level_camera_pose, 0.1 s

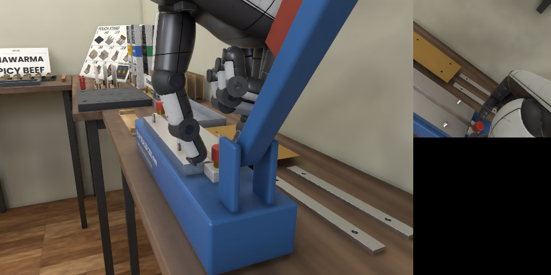R 13 106 311, 1 100 0, 93 -1 37, 13, tips 21 42 176, 22 90 178, 9 61 98, -14 59 87, -31 56 78. Base. Camera 205, 0 31 95, 100 0 0
R503527328501600500593499537013t500500500i500500500m500500500r500500500l500500500 B500500500

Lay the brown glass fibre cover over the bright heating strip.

Ri499501500m499500507r500500503l501499506
